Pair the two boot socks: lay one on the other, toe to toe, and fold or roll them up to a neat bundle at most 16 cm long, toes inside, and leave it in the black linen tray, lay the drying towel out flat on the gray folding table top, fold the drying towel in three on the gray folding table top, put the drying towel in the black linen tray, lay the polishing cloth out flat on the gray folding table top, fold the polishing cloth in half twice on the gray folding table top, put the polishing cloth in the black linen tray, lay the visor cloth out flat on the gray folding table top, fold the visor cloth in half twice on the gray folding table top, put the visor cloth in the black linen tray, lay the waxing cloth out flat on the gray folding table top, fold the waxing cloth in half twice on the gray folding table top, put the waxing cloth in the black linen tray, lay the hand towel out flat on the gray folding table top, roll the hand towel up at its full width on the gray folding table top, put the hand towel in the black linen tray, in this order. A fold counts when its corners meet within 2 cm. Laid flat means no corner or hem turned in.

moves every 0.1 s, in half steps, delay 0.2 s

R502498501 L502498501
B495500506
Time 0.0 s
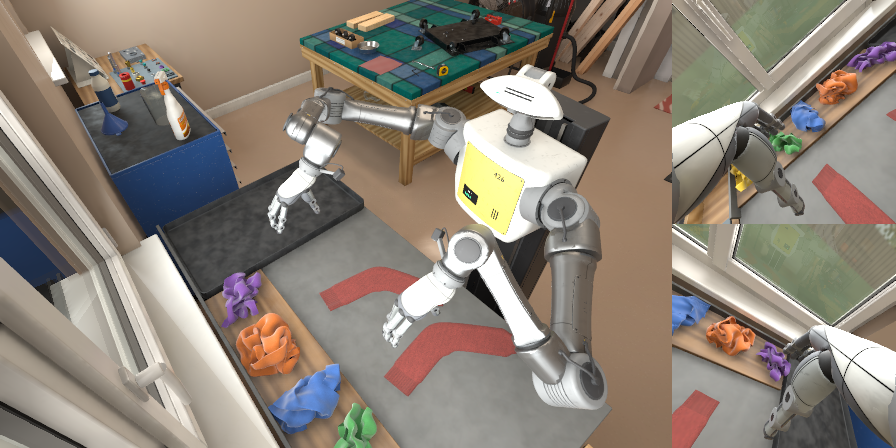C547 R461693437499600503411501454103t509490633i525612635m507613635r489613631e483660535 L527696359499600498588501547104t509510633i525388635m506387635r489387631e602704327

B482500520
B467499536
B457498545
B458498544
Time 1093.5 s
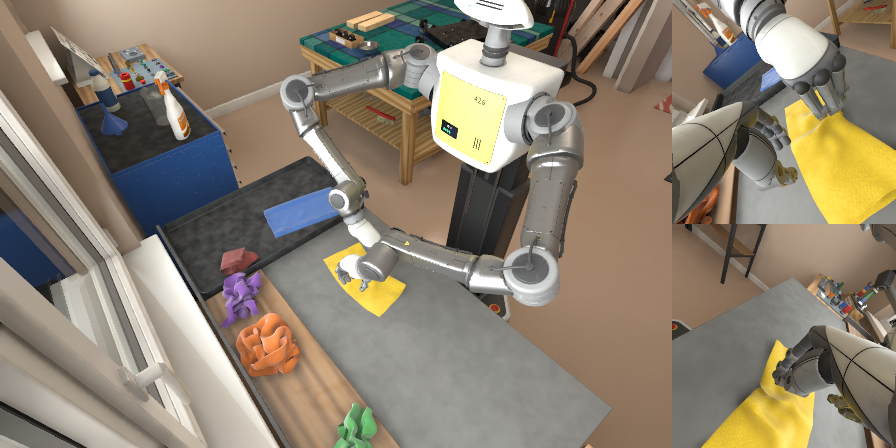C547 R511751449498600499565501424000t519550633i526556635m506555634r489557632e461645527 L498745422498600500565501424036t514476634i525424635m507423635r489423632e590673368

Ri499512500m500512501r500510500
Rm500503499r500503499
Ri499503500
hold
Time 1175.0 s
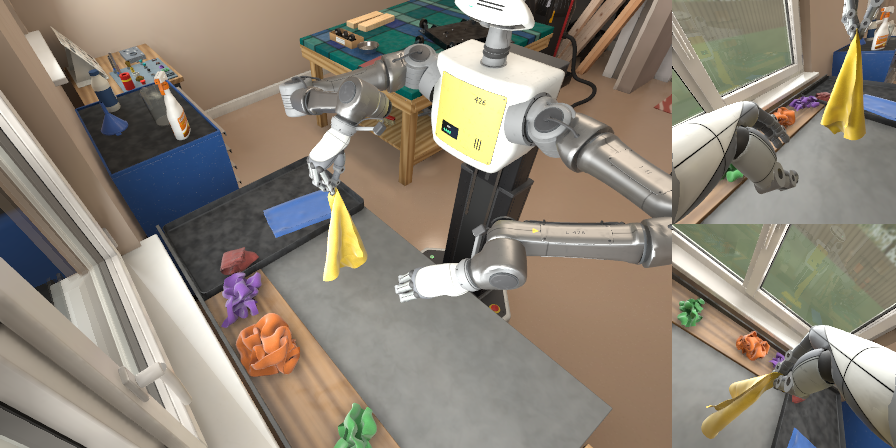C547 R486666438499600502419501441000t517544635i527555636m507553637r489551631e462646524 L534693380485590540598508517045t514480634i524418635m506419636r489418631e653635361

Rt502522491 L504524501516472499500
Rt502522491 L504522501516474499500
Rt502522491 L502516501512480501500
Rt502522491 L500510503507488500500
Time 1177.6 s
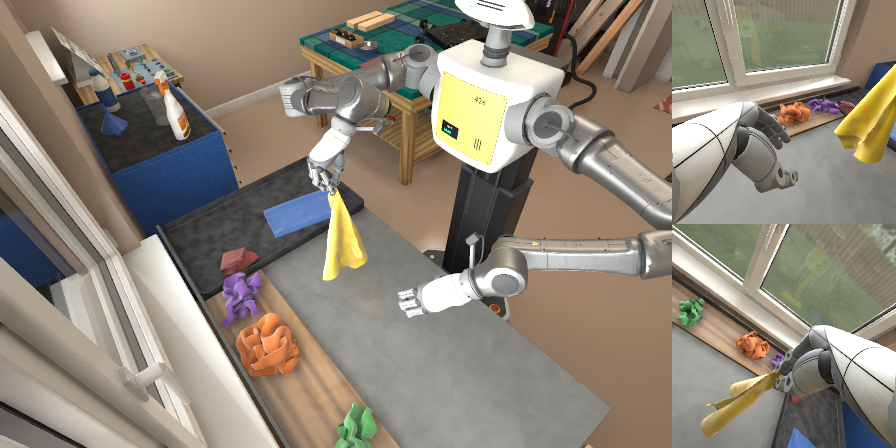C547 R485666438499600502419501441000t517544635i527555636m507553637r489551631e462646524 L533701381472582551589501546038t514476634i525421635m506422636r489421631e656643362

Rt502522491 L469524559512488511500i500503500r500505500
Rt502522491 L467526562515488510500t500499500i500501500m500501500
Rt502522491 L465526561515486510500t500494499i499504499m500503499e476614524
Rt502522491 L464524558514486512500t500501500i500501500m500500499
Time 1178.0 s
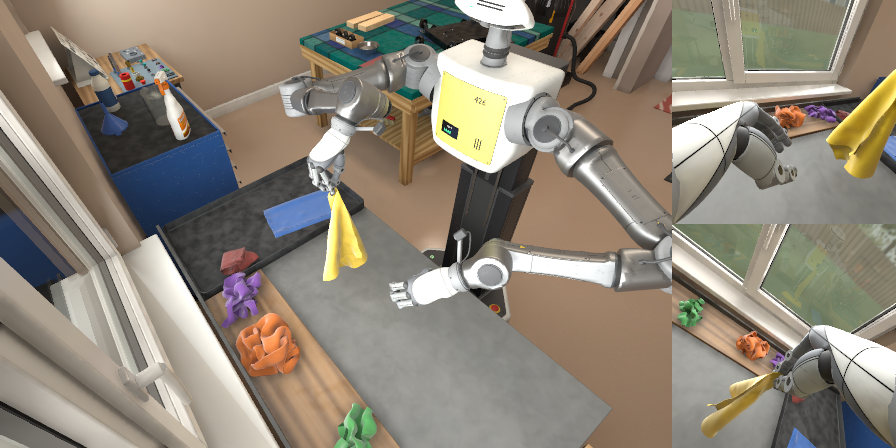C547 R485666437499600502419501441000t517544635i527555636m507553637r489551631e462646524 L527706391463575555584503554028t515472634i525427635m506428636r489427631e654659363

Rt502522491 L466524559514486512500t500499500i500501500m500501500
Rt502522491 L468526560515486510500m500499500
Rt502522491 L466526559513486509500
Rt502522491 L467524558512486511500
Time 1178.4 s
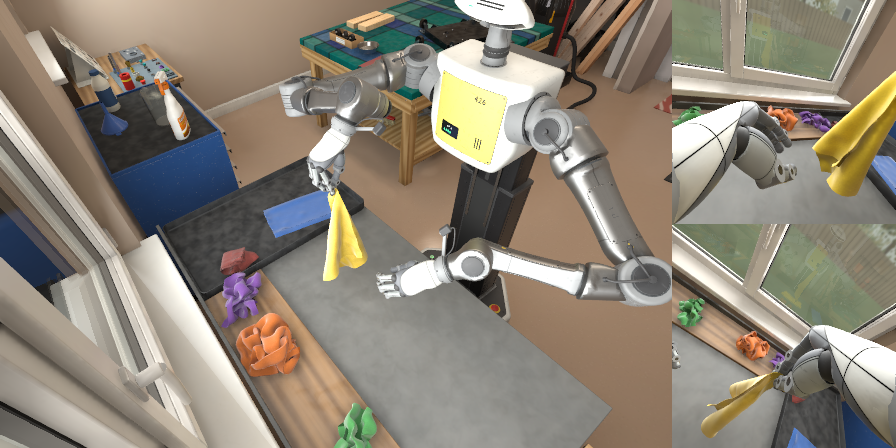C547 R485666438499600502419501441000t517544635i527555636m507553637r489551631e462646524 L519711403452566558578503562026t515471634i525429635m506429635r489428631e650683370

Rt502522491 L466526559512486511500
Rt502522491 L466526559513488509500
Rt502522491 L472522551511490508500e473570567
Rt502522491 L481514538510492507500
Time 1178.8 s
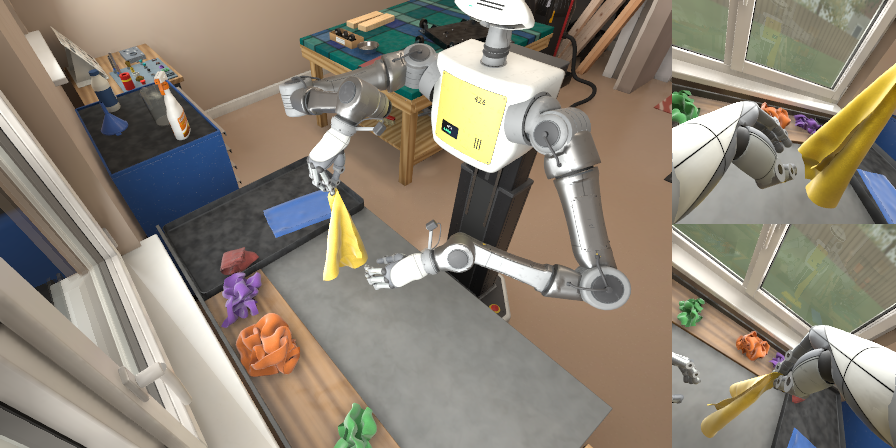C547 R485666438499600502419501441000t517544635i527555636m507553637r489551631e462646524 L511716414442557558572502570026t515471634i525429635m506428635r489428631e644706384

Rt502522491 L491508520505494503500
Rt502522491 L497502508
Rt502522491
Rt502522491
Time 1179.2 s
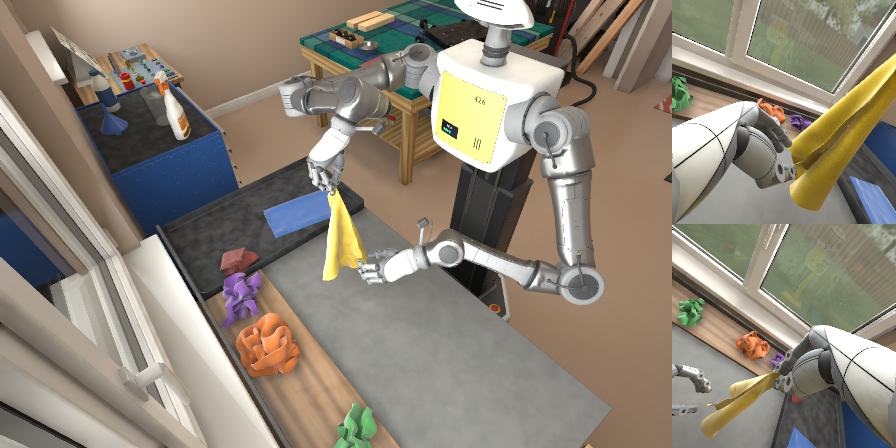C547 R485666438499600502419501441000t517544635i527555636m507553637r489551631e462646524 L507719420437551558568500573026t515471634i525429635m506428635r489428631e640718395

Rt502522491
Rt502522491
Rt502522491
Rt502522491 L498498506
Rt502522491 L495500511
Rt502522491 L489502516
Rt502522491 L484502520
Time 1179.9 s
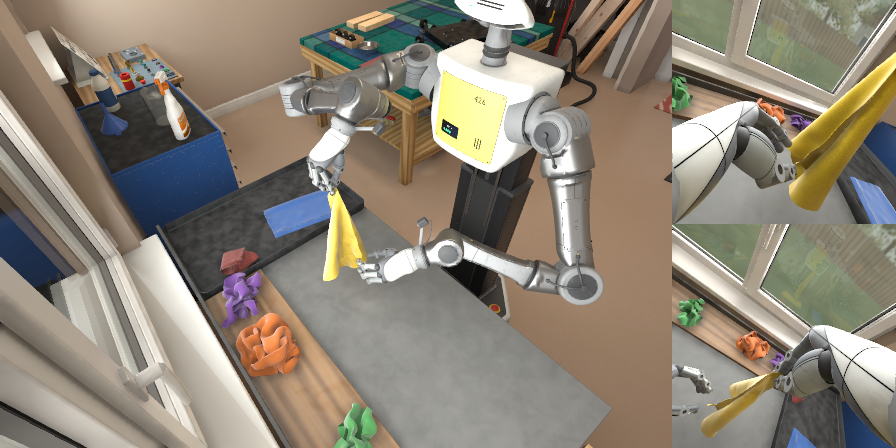C547 R485666438499600502419501441000t517544635i527555636m507553637r489551631e462646524 L507719421437551558568500573026t515471634i525429635m506428635r489428631e639718396

Rt502522491 L481504521
Rt502522491 L482504519
Rt502522491 L486502517
Rt502522491 L491502513
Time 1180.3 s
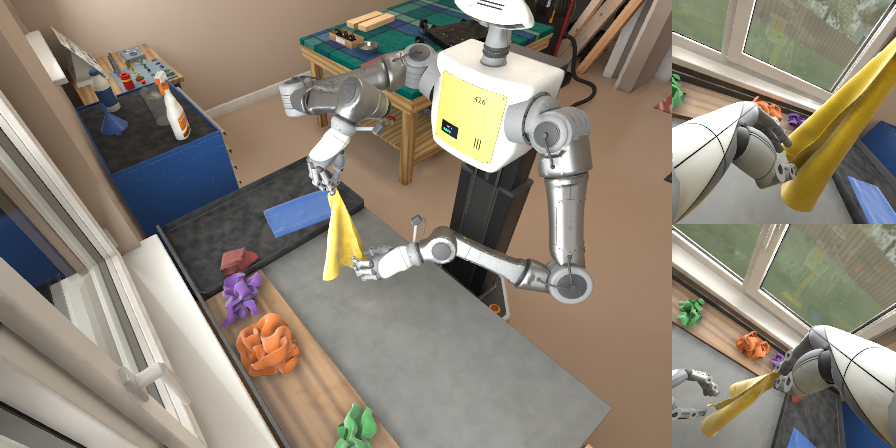C547 R485666438499600502419501441000t517544635i527555636m507553637r489551631e462646524 L503721425437551558568500573026t515471634i525429635m506428635r489428631e636721398

Rt502522491 L496502509
Rt502522491
Rt502522491
Rt502522491
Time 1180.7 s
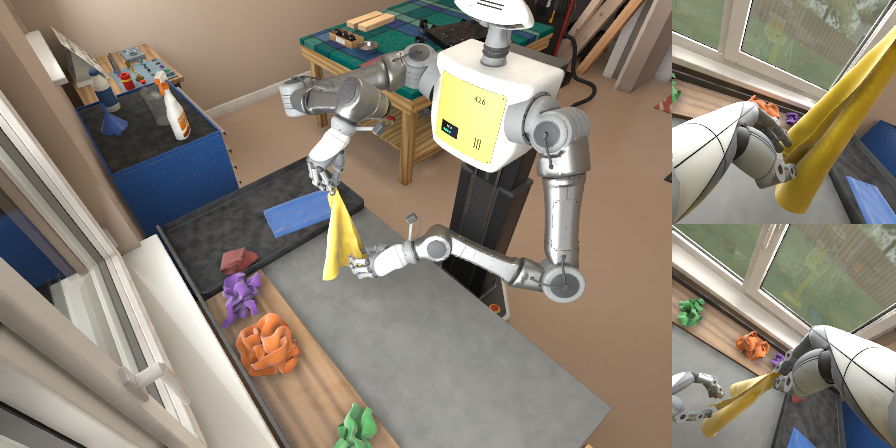C547 R485666438499600502419501441000t517544635i527555636m507553637r489551631e462646524 L501721427437551558568500573026t515471634i525429635m506428635r489428631e633723400

Rt502522491
Rt502522491
Rt502522491 L502498501
Rt502522491 L503498500
Rt502522491
Rt502522491
Rt502522491
Rt502522491
Rt502522491 Lt500498500i500503500m500503500r500503500
Rt502522491 Lt501496500i500504500m500504500r500505500
Rt502522491 Li500505500m500504500r500505500
Rt502522491 Lt501496500i500505500m500504500r500505500
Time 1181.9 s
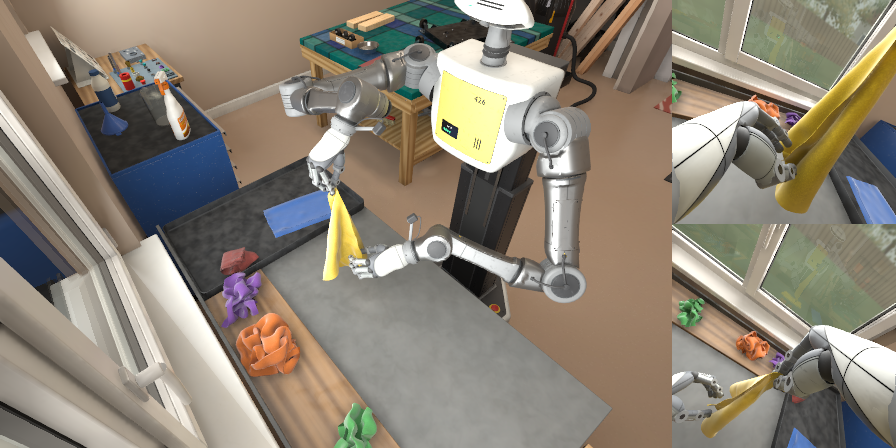C547 R485666438499600502419501441000t517544635i527555636m507553637r489551631e462646524 L501721426437551558568500573025t515470634i525429635m506429635r489428631e633723400

Rt502522491 Li500505500m500504500r500505500
Rt502522491 Lt500497500i500505500m500504500r500505500
Rt502522491 Lt500497500i500505500m500505500r500505500
Rt502522491 Lt500497500i500505500m500505500r500505500
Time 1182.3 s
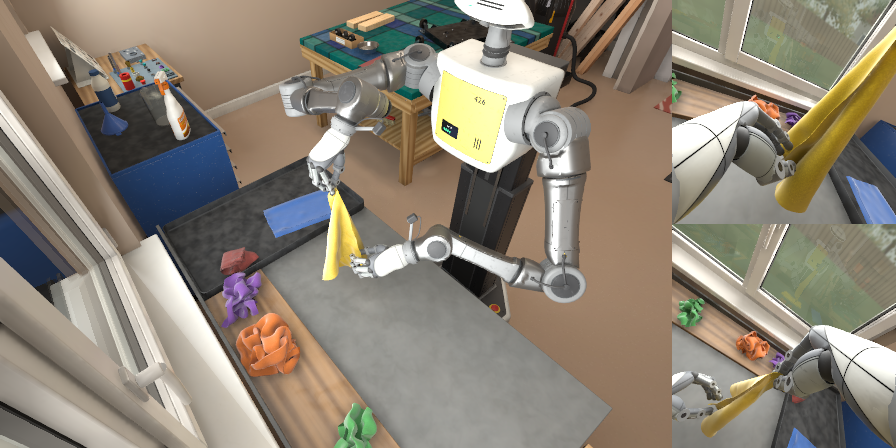C547 R485666438499600502419501441000t517544635i527555636m507553637r489551631e462646524 L501721426437551558568500573014t516465634i525436635m506434635r489435631e633723400

Rt502522491 Lt500497500i500505500m500505500r500505500
Rt502522491 Lt501497500i500505500m500505500r500505500
Rt502522491 Lt501496500i500506500m500505500r500505500
Rt502522491 Li500506499m500505500r500505500
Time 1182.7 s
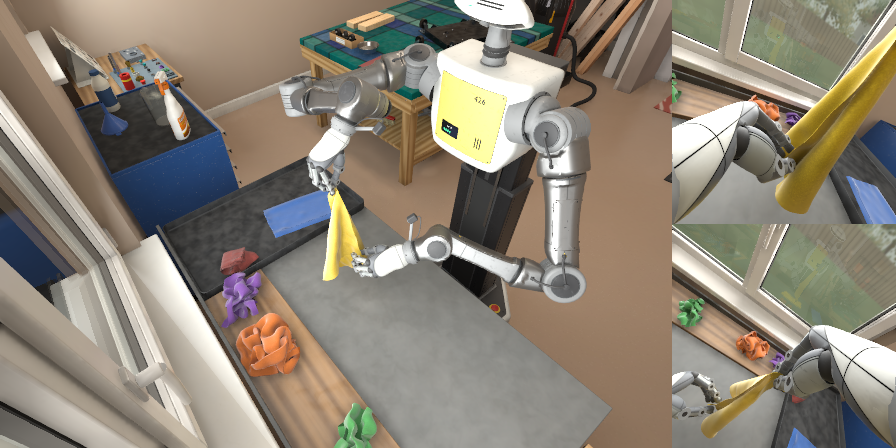C547 R485666438499600502419501441000t517544635i527555636m507553637r489551631e462646524 L501721426437551558568500573005t516462634i525442636m506440635r489441631e633723400

Rt502522491 Lt501497501m500505500r500504500
Rt502522491 Lt501495500m500505500
Rt502522491 Lt501494500
Rt502522491 Lt501492499
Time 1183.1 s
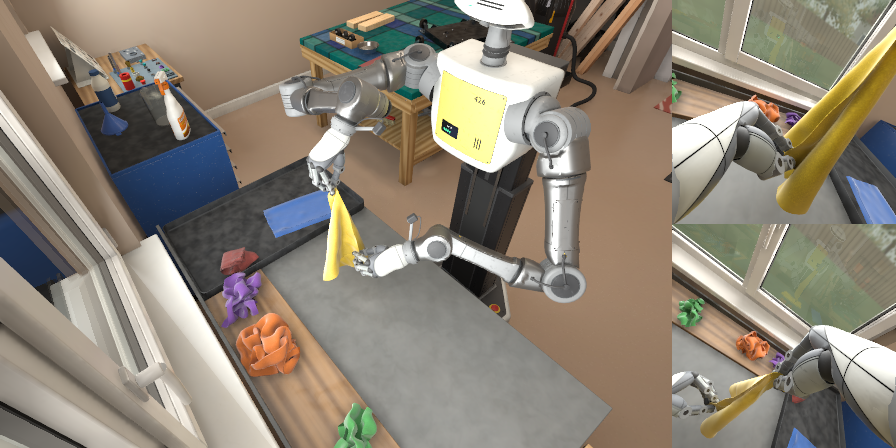C547 R485666438499600502419501441000t517544635i527555636m507553637r489551631e462646524 L501721426437551558568500573000t517460635i525447635m506446636r489447632e633723400

Rt502522491 Lt501494498
Rt502522491 Lt501489497i498506498m500504498
Rt502522491 Lt502486495i497508497m500505497
Rt502522491 Lt502486495
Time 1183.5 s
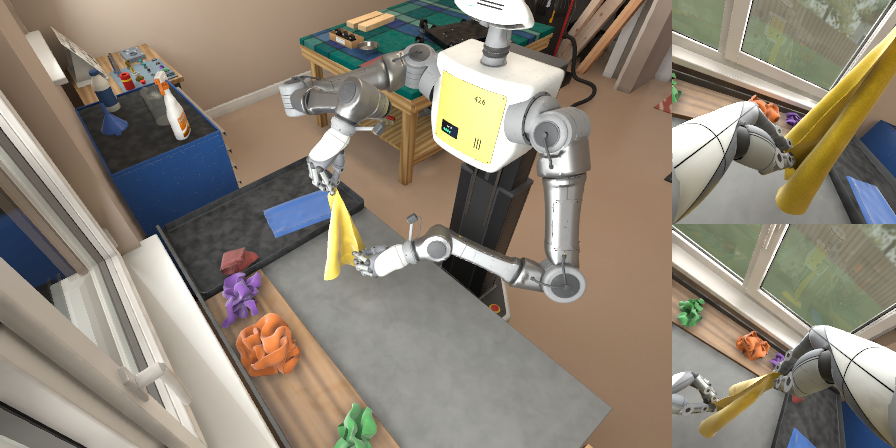C547 R485666438499600502419501441000t517544635i527555636m507553637r489551631e462646524 L501721426437551558568500573000t517459635i526446636m507447637r489448632e633723400

Rt502522491 Lt502486495
Rt502522491 Lt502486496
Rt502522491 Lt502486496
Rt502522491 Lt502486496
Rt502522491 Lt502487496
Rt502522491 Lt502487496
Rt502522491 Lt502487496
Rt502522491 Lt502482493i498510496m499506497
Rt502522491 Lt503477491i497513495m499507496
Rt502522491 Lt503477491
Rt502522491 Lt503477491
Rt502522491 Lt503477491
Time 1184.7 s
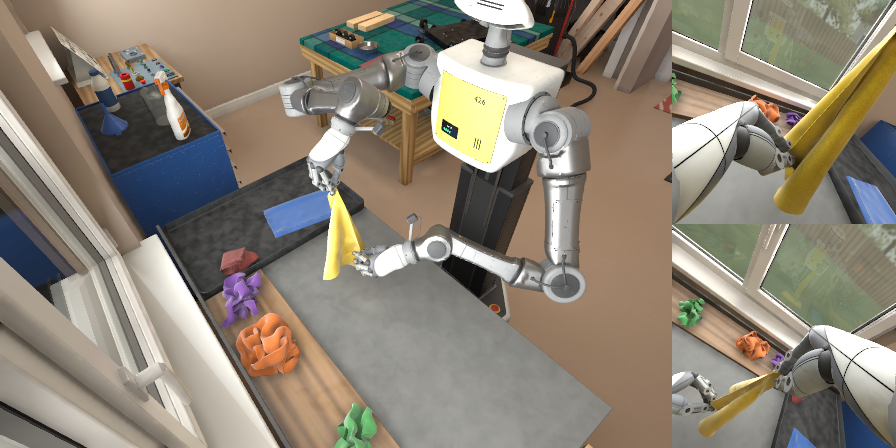C547 R485666438499600502419501441000t517544635i527555636m507553637r489551631e462646524 L501721426437551558568500573000t517457635i525447635m507448636r489448632e633723400

Rt502522491 Lt503477491
Rt502522491 Lt503477491m498507496
Rt502522491 Lt503477491
Rt502522491 Lt503477491
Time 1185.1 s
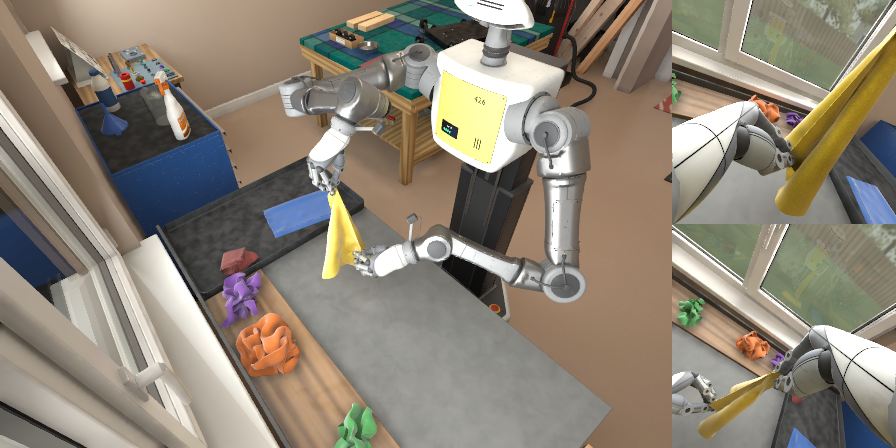C547 R485666438499600502419501441000t517544635i527555636m507553637r489551631e462646524 L501721426437551558568500573000t517457635i525448635m507448636r489448632e633723400

Rt502522491 Lt503477491
Rt502522491 Lt503477491
Rt502522491 Lt503477491
Rt502522491 Lt503477491
Rt502522491 Lt503477491
Rt502522491 Lt503477491
Rt502522491 Lt503477491
R500498503t502522491e499494502 L505494496498502499500t503477491
R499500504t502522491e496486509 L510484485493502495500t503477491e496472461
R495502507t502522491e496482517 L515470469486504488500t503477491
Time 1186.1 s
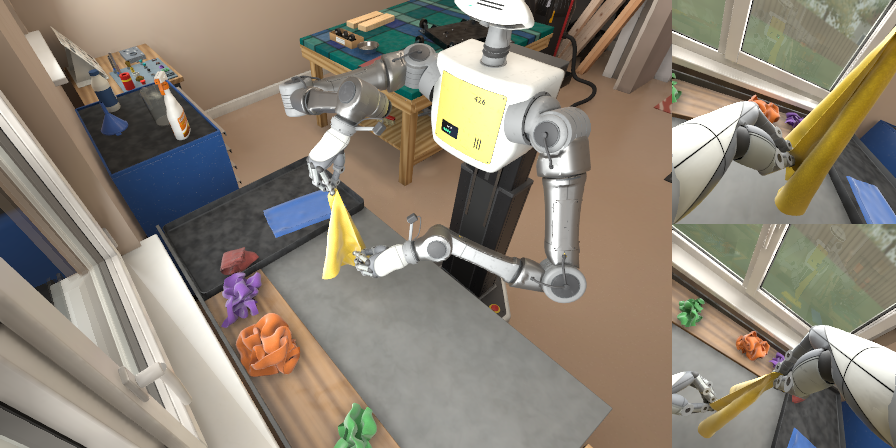C547 R485666438499600502419501441000t517544635i527555636m507553637r489551631e462646524 L501721426437551558568500573000t517457635i525448635m506449635r489448632e633722400

R493502510t502522491 L519458455483506483500t503477491
R490508515t502522491e494488525 L520456450479506481500t503477491
R487508515t502522491e494484530 L516454455476508478500t503477491
R486508517t502522491e495484528 L512452462476508478500t503478491
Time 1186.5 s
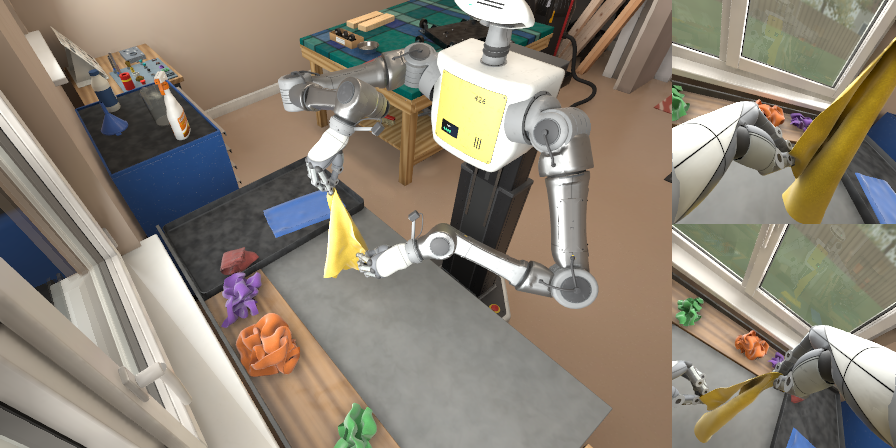C547 R484666439499600502419500441000t517544635i527555636m507553637r489551631e461643527 L504716420443560555570501572000t517457635i525448635m506449635r489448632e632713388

R486510517t502522491e495488528 L510452468476506478500t502478491
R483512520t502522491 L508452471476506478500t502478491
R481516521t502522491 L504454473476506478500t502478491
R478516521t502522491 L502452477473506479500t502478491
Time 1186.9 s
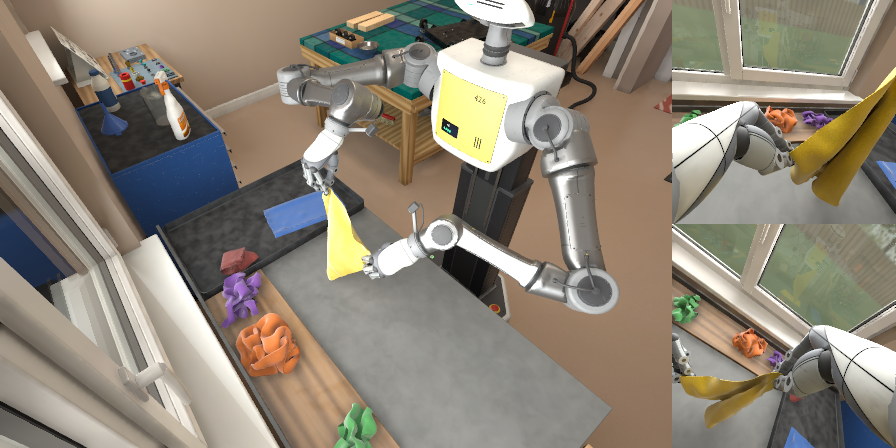C547 R481669441499600502419500441000t517544635i527555636m507553637r489551631e460639533 L507707411455577546573502568000t517456635i525447635m506450635r489448632e628695373

R478520524t502522491 L499456480473506479500t502478491
R480520522t502522491 L498454482476506478500t502479492
R480522518t502522491 L497454483476506478500t502479492
R483522515t502522491 L496454485473504479500t502479492
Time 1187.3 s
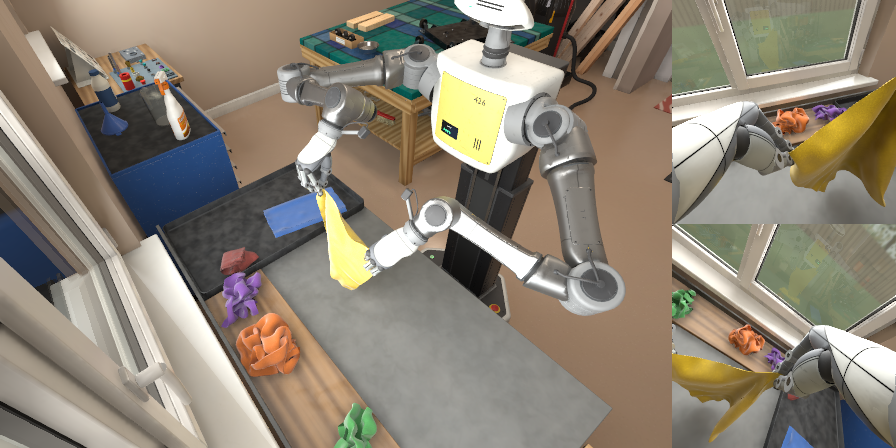C547 R476672445499600502419501441000t517544635i527555636m507553637r489551631e459641540 L508699405470590533576502565000t517456635i525447635m506450635r489448632e619679364

R483522510t502522491 L495454487473504479500t502479492
R483524507t502522491 L491454489475504480500t502479492
R484524506t502522491 L488454489474504482500t502479492
R485522504t502522491 L487458491475504483500t502479492
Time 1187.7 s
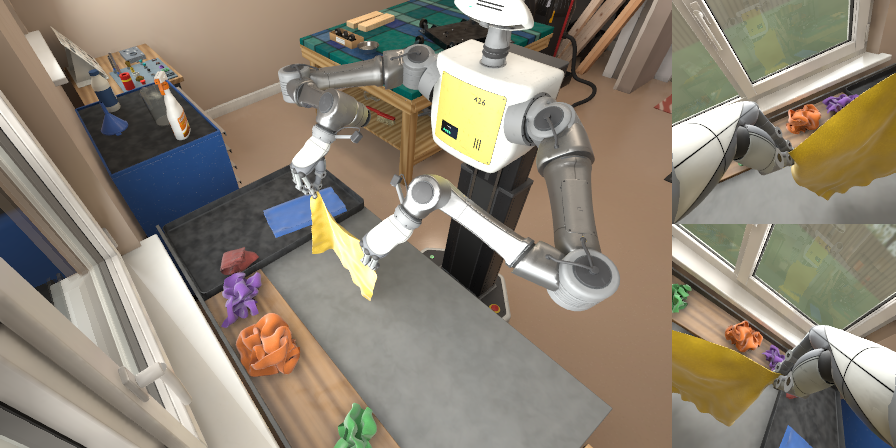C547 R472677448499600502419501441000t517544635i527555636m507553637r489551631e459645545 L507690401485598516578502562000t517456635i525447635m506450635r489448632e608666361

R489518502t502522491e501506506 L490466493480502486500t502479491
R494512501t502522491 L494478498489502492500t502479491
Rt502522491 Lt502479491
Rt502522491 L504498501498500499500t502479492
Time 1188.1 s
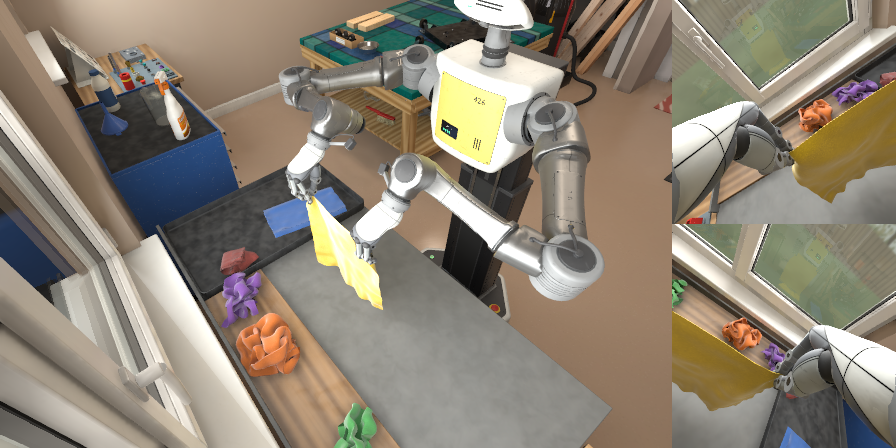C547 R468683448499600502419501441000t517544635i527555636m507553637r489551631e459647547 L505682399498600500580502560000t518455635i525447635m506450634r489448632e597655361

Rt502522491 Lt502479492
Rt502522491 Lt502479492
Rt502522491 Lt502479492
Rt502522491 Lt502479492
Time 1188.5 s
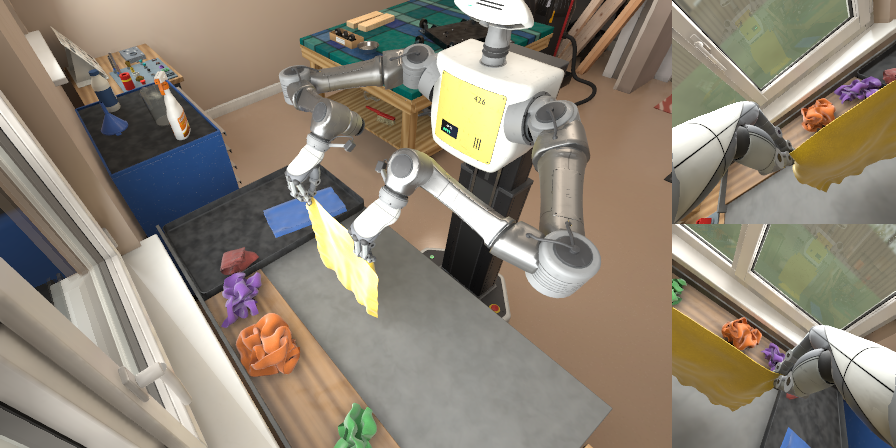C547 R468683448499600502419501441000t517544635i527555636m507553637r489551631e459647547 L504681398499600498580502559000t518455635i525447635m506450634r489448632e595654361

R502498501t502522491 Lt502479492
R500498500t502522491 L500498500t502479492 B499500500
R497498498t502522491 L497498498t502479492 B497500500
R495498497t502522491 L495498497t502479492 B495500500
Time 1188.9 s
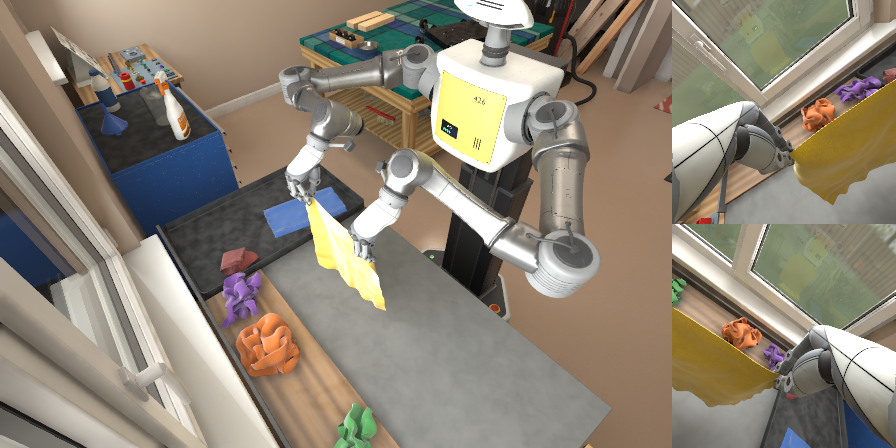C547 R468683448499600502419501441000t517544635i527555636m507553637r489551631e459647547 L504681398499600498580502559000t518455635i525447635m506450635r489448632e596654361

R493496495t502522491 L493496495t502479492 B494500500
R492496494t502522491 L492496494t502479492 B493500500
R489498492t502522491 L489498492t502479492 B491500500
R485500490t502522491 L485500490t502479491 B490500500
